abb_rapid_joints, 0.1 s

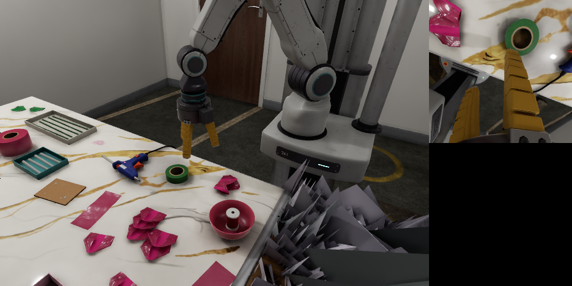R joints 41 27 122 31 -81, 323 -229 50, 0 0 -100, 65 -76 0, 85. Torso joints 421. Camera 846 155 466, -72 -44 -53, -52 85 0
MoveAbsJ [40.9,27.0,122.1,31.0,-81.4], vmax, fine, tool0;
g_MoveTo 84.6;
Set_torso [421.1];

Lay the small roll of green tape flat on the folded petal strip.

MoveAbsJ [40.9,27.0,122.0,31.0,-81.4], vmax, fine, tool0;
g_MoveTo 84.0;
